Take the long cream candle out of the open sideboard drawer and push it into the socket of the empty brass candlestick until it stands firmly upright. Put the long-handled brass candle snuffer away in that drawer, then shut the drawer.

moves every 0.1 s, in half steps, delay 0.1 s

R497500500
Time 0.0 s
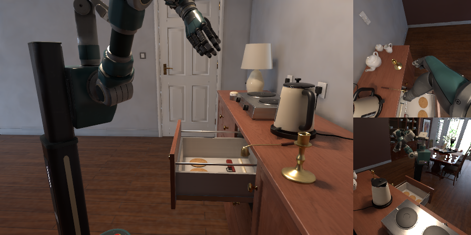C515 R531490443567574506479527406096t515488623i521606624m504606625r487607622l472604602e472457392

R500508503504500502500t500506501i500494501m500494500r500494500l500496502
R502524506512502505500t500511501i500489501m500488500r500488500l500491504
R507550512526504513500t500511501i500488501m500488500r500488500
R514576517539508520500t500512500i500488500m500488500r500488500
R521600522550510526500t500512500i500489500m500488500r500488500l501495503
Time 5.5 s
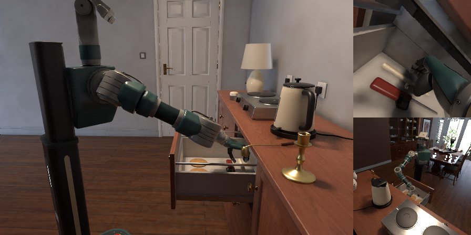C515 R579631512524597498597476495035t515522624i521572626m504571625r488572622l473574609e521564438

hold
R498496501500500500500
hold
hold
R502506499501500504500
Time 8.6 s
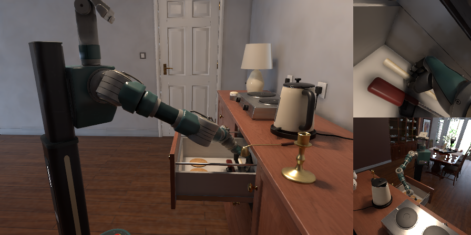C515 R582641512506600499600494495014t515531625i521560626m504560625r487557622l472557609e520565442

R478452502
R466440502500500497500m500498499r501498499
R447434505499500493500e512480470
R427430505500500487500e510482471
R414426508500500484500e507484477
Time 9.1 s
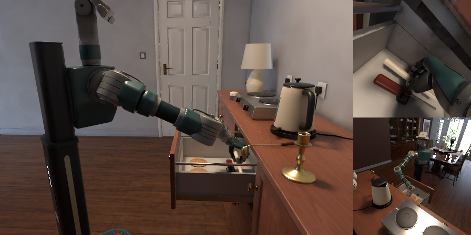C515 R574628513510600500599490495014t515531625i521560626m504559625r488556622l472557609e522561436

R408422508497498484500
R419414502493496485500
R432406493490492488500
R454398481486488489500
R473394470480484491500e517450473
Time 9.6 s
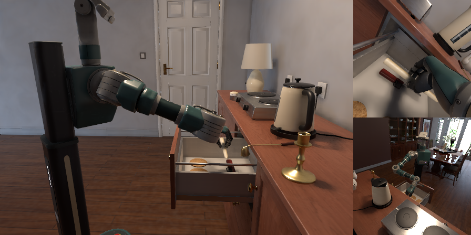C515 R554603512524597495597476502014t515531625i521560626m504559625r488556622l472557609e524555430

R488392463477480493500e517440468
R494390461475478495500e515436465
R496390460475478495500
R498390460476480496500
R499392457473480496500t499514495
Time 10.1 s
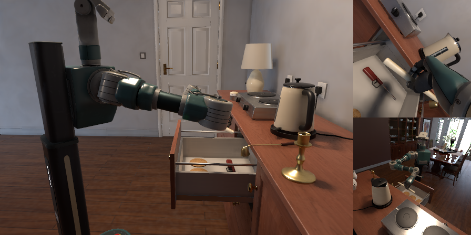C515 R553576501532593481593473525014t515531625i521560626m504559625r488556622l472557609e528540421

R500396453473480496500
R503400446472482494500e496444460
R508406440469486494500
R513414430467490494500
R516424422465494495500
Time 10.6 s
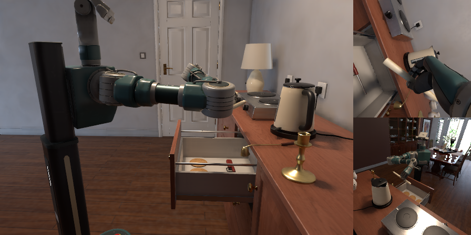C515 R555553488540585465587477544014t514531624i521560626m504559625r488557622l472557609e527529413

R520434414464498493500
R522444410462502492500
R525454404460504492500
R528462402460506492500
R530466401462508492500
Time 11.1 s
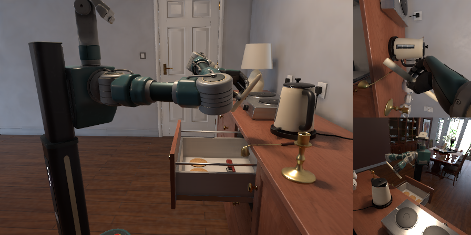C515 R563536461545564438586488550014t514531624i521560626m504559625r488557622l472557609e521523398

R530468401462508492500
R530468401461508490500
R530470401460508492500t500514496m500499500
R530470398460508492500
R530470398461508490500
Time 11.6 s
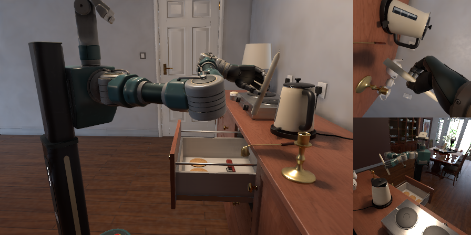C515 R572528434544535417589498546014t515531624i521560626m504560625r488557622l472557609e513523384

R530470398461508490500
R530470398461508490500
R528474402465508492500
R526482409468506493500
R522496423478504495500
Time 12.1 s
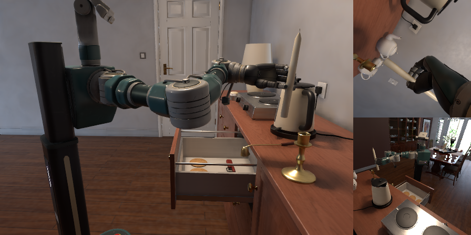C515 R580520408539504408592505539014t515531624i521560626m504560625r488557622l472557609e501524372

R518512436485502497500
R512522451
R509526464
R504518476
R501508489
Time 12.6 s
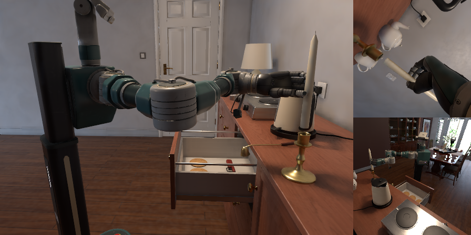C515 R584525396538497408592506538014t515531624i521560626m504560625r488557622l472557609e494523367

hold
hold
hold
Rt499514496r500496498
R496496501
R494494502
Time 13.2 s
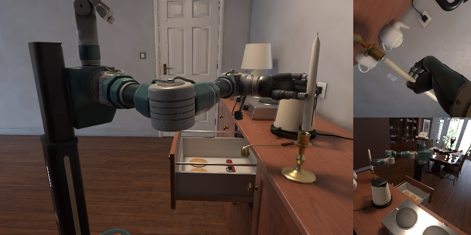C515 R585525395538497408592506538014t515531624i521560626m504560625r487557622l472557609e494523366

hold
hold
hold
R497506500503500503500
R497514500504500505500
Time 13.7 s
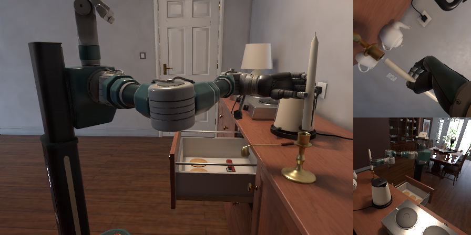C515 R584525396538498408592507538014t514531624i521560626m504560625r487556621l472557609e494523366

R497516500504500505500
R497514500
R497512500
R497510500
R497506500
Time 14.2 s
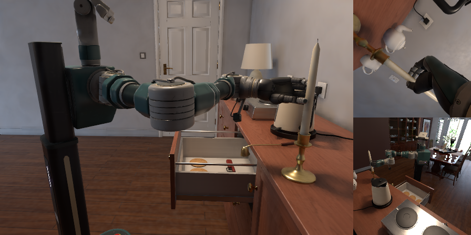C515 R584529396538501408592508538014t514531624i521560626m504560625r487556621l472557609e494523366

hold
hold
hold
R497508503t499519494i499488496m501497499
R497518503t499520494
R497522500i499487496
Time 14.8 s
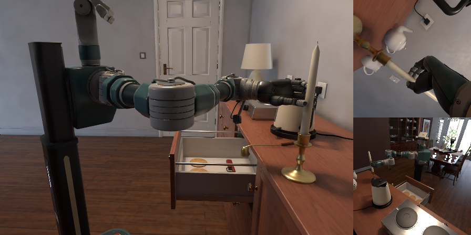C515 R584531396538501408592508538014t514531624i521560626m504559625r487556621l472557609e494523366

R497516500r501496498
R497512500
R496510501
hold
R497504500
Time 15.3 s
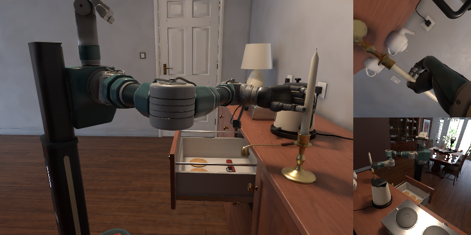C515 R584534396538500408592507538014t513531624i520560626m505560625r487556621l472557609e494523366

Rt501520493i500487495r501497499
hold
hold
R497500500
R497496500t501515496i500490497r500498499
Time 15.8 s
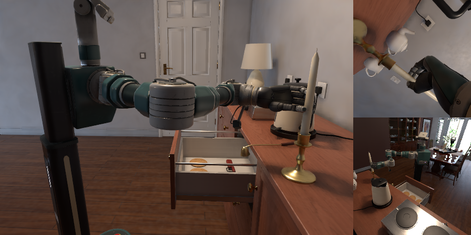C515 R585534396538500408592507538014t513531624i520560626m505560625r488557621l472557609e494523366

Rt500505499i500497499m500499500r500499500
Rt500499500i500501500m500501500r500501500l500501500
Rt499499500i500501500m500502500r500502500l500502500
Rt499498500i500502500m500502500r500502500l500503500
Rt499498500i500502500m500503500r500503500l500503500
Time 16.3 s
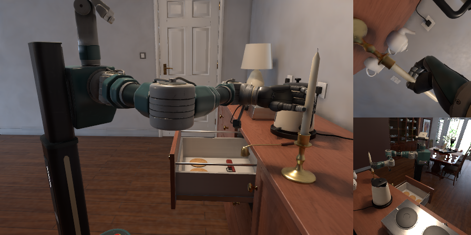C515 R585534395538501408592508538018t514529625i521562626m505561625r488558621l472558609e494523366

Rt500495500i500507500m500505500r500507500l500507500
Rt501491500i500511500m500510500r500509500l500514500
Rt502491500i500510500m500511500r500514500
Rt501494500l501511500
Rl500506500
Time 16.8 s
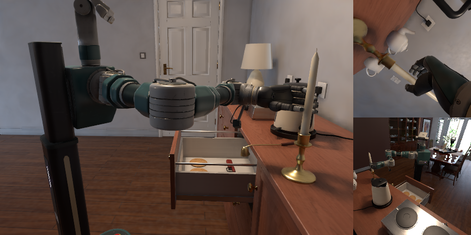C515 R584534395538501408592508538039t515519625i521574626m505573626r488573621l472573609e494523366

hold
hold
hold
Rt501501500
hold
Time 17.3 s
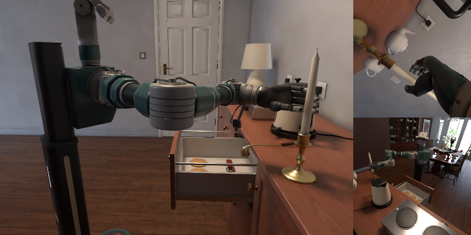C515 R585534395538501408592508538041t515519625i521574626m505575626r488575621l472576609e494523366

hold
hold
R495498504
R490496519
R482494538
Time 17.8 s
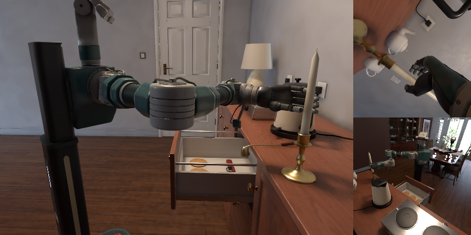C515 R584534396538501408592508538040t515520625i521574626m505575626r488575621l472576609e494523366

R475494561
R472496577503498503500t500504500i500496500m499497500r500497500l500498500
R480506586509494511500t500504499i500495499m499499500r500496500l500496500
R490516589515488519500t500511498i500492498m500497499
R497526588520486525500t500502499i500498499m500499499
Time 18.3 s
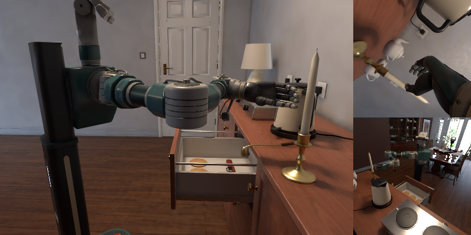C515 R579536416542509410589512543032t515524624i521569625m504573625r488571621l472573609e504525375

R501530587522484526500t500499500i500501500m500498500
R504532587523484528500
R504532587523482528500
R504532584523482528500
R504532584523482528500
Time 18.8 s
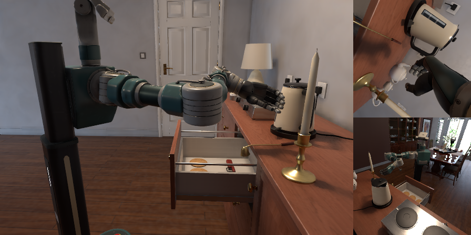C515 R581545439549537421577524559032t515524624i521570625m504571625r488571621l472573609e513526385

R506532583523482528500
R506532583523482528500e525496534
R507530575523482528500
R508526563524482527500
R511526545524482527500
